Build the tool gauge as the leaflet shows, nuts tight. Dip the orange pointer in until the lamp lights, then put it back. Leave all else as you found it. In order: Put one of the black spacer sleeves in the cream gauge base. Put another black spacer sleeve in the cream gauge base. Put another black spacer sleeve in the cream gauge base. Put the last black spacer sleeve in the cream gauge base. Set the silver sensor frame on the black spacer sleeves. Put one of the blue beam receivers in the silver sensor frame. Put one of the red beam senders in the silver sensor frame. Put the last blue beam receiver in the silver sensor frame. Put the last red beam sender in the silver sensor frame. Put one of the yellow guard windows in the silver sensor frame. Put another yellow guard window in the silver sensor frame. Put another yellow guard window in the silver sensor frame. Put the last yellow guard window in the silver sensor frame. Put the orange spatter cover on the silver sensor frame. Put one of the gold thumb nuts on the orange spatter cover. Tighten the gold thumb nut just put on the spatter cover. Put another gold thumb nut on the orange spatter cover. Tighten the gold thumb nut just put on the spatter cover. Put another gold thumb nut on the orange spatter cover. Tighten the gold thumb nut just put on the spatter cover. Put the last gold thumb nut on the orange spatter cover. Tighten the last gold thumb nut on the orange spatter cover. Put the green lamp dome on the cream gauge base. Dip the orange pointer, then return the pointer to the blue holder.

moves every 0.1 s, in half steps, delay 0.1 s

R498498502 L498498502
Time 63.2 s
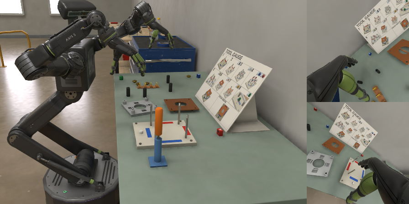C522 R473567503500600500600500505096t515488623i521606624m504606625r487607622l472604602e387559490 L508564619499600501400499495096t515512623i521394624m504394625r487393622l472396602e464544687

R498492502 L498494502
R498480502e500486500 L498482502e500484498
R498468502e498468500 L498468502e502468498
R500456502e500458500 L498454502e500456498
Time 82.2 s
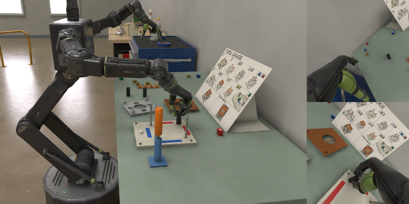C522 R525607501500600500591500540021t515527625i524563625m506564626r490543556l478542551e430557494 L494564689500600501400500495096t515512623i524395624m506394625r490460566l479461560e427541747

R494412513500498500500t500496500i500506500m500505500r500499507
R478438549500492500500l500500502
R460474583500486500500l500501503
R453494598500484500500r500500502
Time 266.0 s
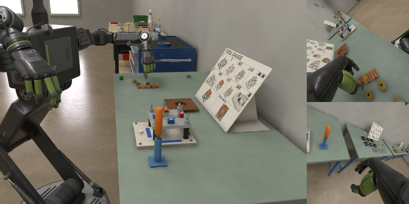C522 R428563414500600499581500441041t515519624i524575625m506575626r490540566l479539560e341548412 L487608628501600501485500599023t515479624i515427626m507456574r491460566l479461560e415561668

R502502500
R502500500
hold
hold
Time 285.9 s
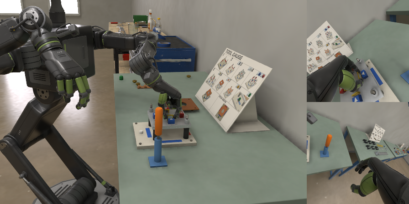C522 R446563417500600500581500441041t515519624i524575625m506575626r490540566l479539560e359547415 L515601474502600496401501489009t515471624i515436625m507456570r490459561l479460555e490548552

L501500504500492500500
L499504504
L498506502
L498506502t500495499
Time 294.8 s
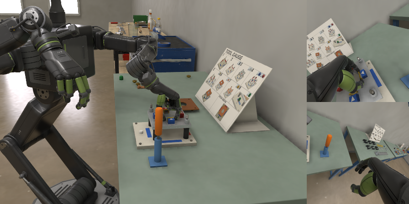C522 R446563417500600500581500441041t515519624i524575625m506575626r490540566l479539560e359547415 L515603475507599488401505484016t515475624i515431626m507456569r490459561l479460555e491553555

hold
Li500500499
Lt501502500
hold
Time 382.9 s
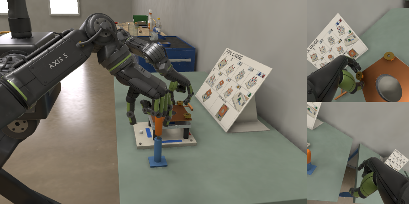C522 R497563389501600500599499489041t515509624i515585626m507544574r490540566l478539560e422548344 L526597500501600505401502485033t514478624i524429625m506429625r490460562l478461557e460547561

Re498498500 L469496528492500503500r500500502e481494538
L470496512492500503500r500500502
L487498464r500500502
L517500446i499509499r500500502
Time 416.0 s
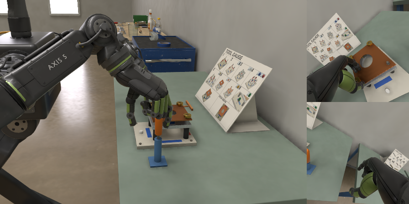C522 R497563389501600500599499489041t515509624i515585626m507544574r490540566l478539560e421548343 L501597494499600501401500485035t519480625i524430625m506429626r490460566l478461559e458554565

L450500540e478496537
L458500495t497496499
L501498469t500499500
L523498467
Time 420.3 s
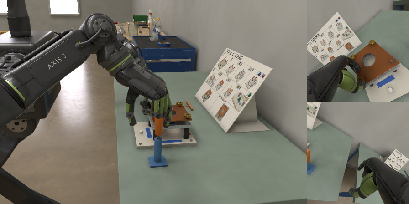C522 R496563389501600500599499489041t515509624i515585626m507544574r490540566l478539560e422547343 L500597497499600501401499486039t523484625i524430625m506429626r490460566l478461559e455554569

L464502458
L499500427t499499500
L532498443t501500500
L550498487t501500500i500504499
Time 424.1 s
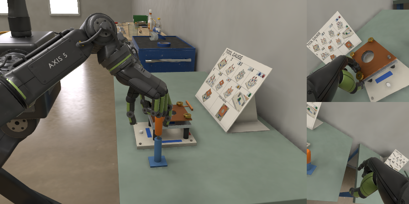C522 R497563389501600500599499489041t515509624i515585626m507544574r490540566l478539560e422547344 L497598495499600501401500485031t515477624i524430625m506430626r490460566l478461559e456554568

Lt500496500i500504500m500506500
Lt500496500i500504500m500501499
Lt500501500i500504500m500500499
Lt500497499i500501499m500504498
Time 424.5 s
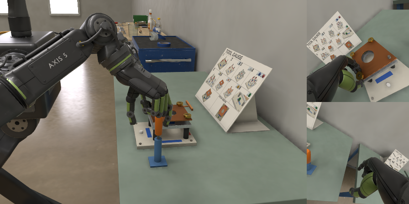C522 R497563389501600500599499489041t515509624i515585626m507544574r490540566l478539560e422547344 L497598495499600501401500485023t515473625i524435625m506434626r490460566l478461559e456554568

Lt501488497i499505499m500509498r500500498l501499498
L498498500500504500500t501483495i499507498m500510497r500500497
L498496500500512500500l501499497
L498496500498520500500i499507498m499509497r500500497
L498496500498528500500r500500497l500500498
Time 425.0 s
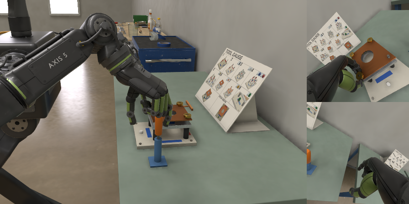C522 R497563389501600500599499489041t515509624i515585626m507544574r490540566l478539560e421547344 L497598495499600501401499487020t515471624i524436625m507436626r490459564l479460558e456554568

L498496500500532498500l500500498
L498496500500534498500t500483495i499508497m500510496r500500497l500500498
L498496498498536500500t499480494i498509497l500499498
L496496499498538500500t498478493i498510497m500510496r500499497l500499498
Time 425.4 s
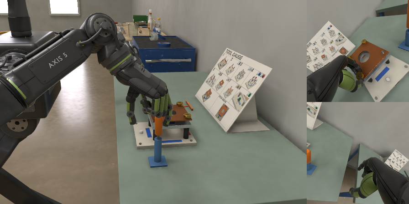C522 R497563390501600500599499489041t515509624i515585626m507544574r490540566l478539560e421547344 L497598496500600501401500512019t518471624i524436625m505437625r490460560l479460555e452554574

L496496499500532500500t497478493l500499498
L498496498500522500500t496479493r500499498l500499498
L498496498498516500500
L498498500500500500500
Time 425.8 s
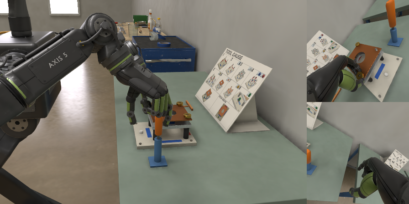C522 R497563390501600500599499489041t515509624i515585626m507544574r490540566l478539560e421547343 L497598496500600501406499534019t519470624i523436625m505438625r490459557l478459552e450555577

Lt494479493m501510496r499499499
hold
hold
Lt493479492r500499499
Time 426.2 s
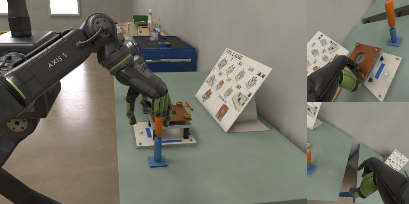C522 R497563389501600500599499489041t515509624i515585626m507544574r490540566l478539560e421547343 L497598496500600501406499533019t519471624i523436625m505438625r490458556l478458551e450555577

Lt496481494i499509497m500509497
Lt497491498i500504499m500504499
Lt500501500i500499500m500499500r500501500
Lt500503500i500497500m500497500
Lt500504500i500495500m500495500
Lt498512500i500487500m500486499r500500503l500501501
Lt497511500i500490500m501486499r500501504l500501503
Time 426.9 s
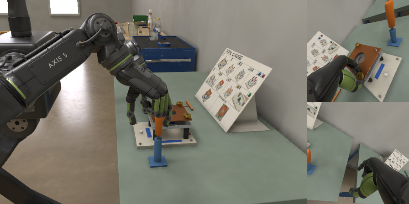C522 R497563389501600500599499489041t515509624i515585626m507544574r490540566l478539560e421547343 L497597496500600501406499534025t519474624i523433625m505434626r490458556l478458551e450555577

Lt497508500i500493500m501491500r500501507l500501503
Ll501501506
Lt498500500r500501504
Lr500500502l501501504
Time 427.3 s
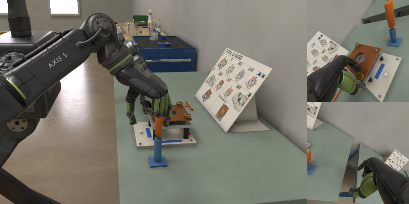C522 R497563389501600500599499489041t515509624i515585626m507544574r490540566l478539560e421547343 L497597496500600501406499534047t516484625i523423625m506422625r490459562l478460555e450555577

L495482505r500500502
L494462509500498500500r500500502
L489464539500496500500l500500501
L484480578500492500500
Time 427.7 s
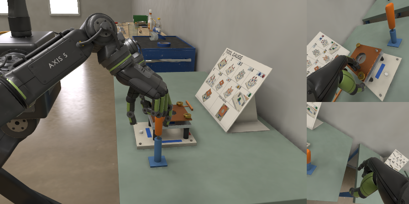C522 R497563389501600500599499489041t515509624i515585626m507544574r490540566l478539560e422547343 L496594496500600501406499533046t515484625i523423625m506422626r490460565l479461559e449553578

L480494603500490500500
L482502611500490500500e421498569
L482506611500492500500
L478508612500490500500
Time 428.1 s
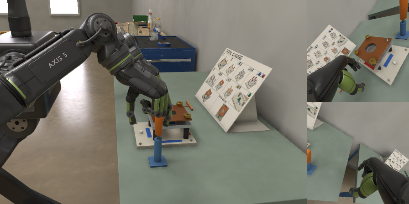C522 R497563390501600500599499489041t515509624i515585626m507544574r490540566l478539560e421547343 L494592513500600501404499528046t515484625i523423625m506422626r490460566l479461560e436553592

L475508610500490500500
L477504610500490500500
L475504610500490500500
L476504612500490500500
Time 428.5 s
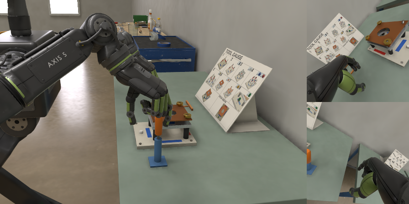C522 R497563390501600500599499489041t515509624i515585626m507544574r490540566l478539560e421546343 L490593538500600501402500521046t515484625i523423625m506422626r490460566l479461560e415553603

L478504612500490500500
L481508609500490500500
L481512607500490500500
L481512607500490500500
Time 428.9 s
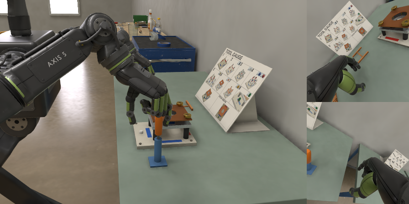C522 R497563390501600500599499489041t515509624i515585626m507544574r490540566l478539560e421546343 L485595562500600501401500513046t515484625i523423625m506422626r490460566l479461560e396551608

L479510608500490500500
L479508609500490500500
L477508610500490500500
L473508609500490500500
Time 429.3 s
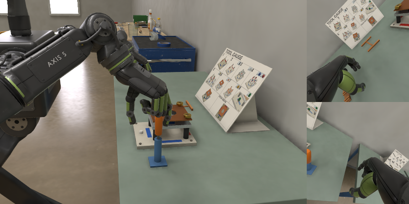C522 R496563390501600500599499489041t515509624i515585626m507544574r490540566l478539560e421546343 L481598589500600500400500505046t515484625i523423625m506422626r490460566l479461560e383549608

L473508611500490500500e473500497
L478508612502490500500e484504499
L480512611502490500500e494502499
L479512609500490500500e502500500
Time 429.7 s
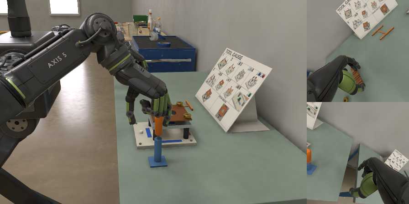C522 R496563390501600500599499489041t515509624i515585626m507544574r490540566l478539560e422548344 L475600613500600500400500497046t515484625i523423625m506422626r490460566l479461560e377549608

L479516608500490500500
L480518603502490500500
L482520593502490500500
L486520580500492500500
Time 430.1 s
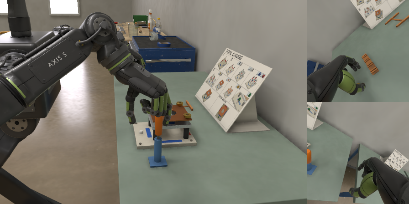C522 R496563390501600500599499489041t515509624i515585626m507544574r490540566l478539560e422547344 L471604637500600500401500490046t515484625i523423625m506422626r490460566l479461560e379550608

L491524552500494500500
L493528526
L495520507
L498506500
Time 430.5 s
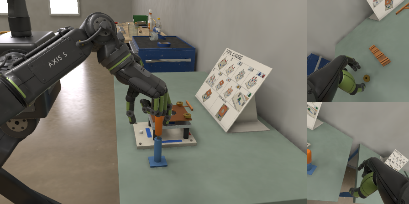C522 R496563390501600500599499489041t515509624i515585626m507544574r490540566l478539560e422547344 L469610650500600499401500485046t515484625i523423625m506422626r490460566l479461560e383552608

hold
hold
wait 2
L502496498
L501496496
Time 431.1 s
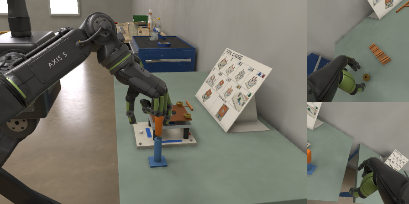C522 R496563390501600500599499489041t515509624i515585626m507544574r490540566l478539560e422547344 L469611650500600500401500485046t515484625i523423625m506422626r490460566l479461560e383552608

hold
hold
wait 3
L500512498
L501528496502500502500
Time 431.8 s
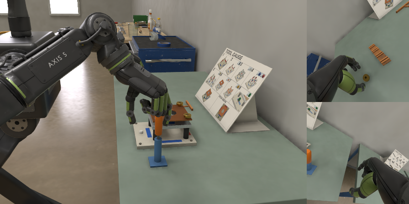C522 R496563390501600500599499489041t515509624i515585626m507544574r490540566l478539560e422547344 L469611650500600500401500485046t515484625i523423625m506422626r490460566l479461560e383552608

L501538496
L499540496
L499534496
L499522496
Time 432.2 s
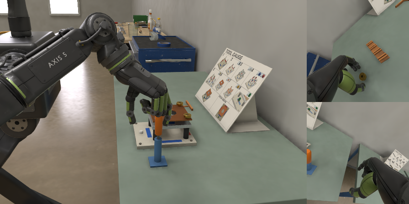C522 R496563390501600500599499489041t515509624i515585626m507544574r490540566l478539560e422547344 L469619649499600501401499485046t515484625i523423625m506422626r490460566l479461560e385553608

L500508498
hold
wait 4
Lt500495500i500505500m500506500
hold
